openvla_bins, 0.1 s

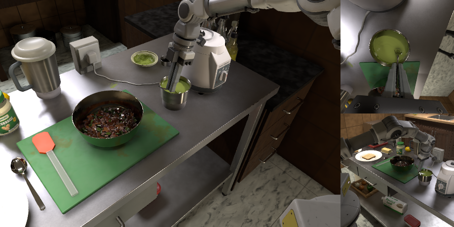R 2 -86 837, -24 79 56, 59 57 -56, 6. Camera 621, 5 -72 -69

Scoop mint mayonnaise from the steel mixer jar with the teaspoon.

128 128 127 140 140 117 1
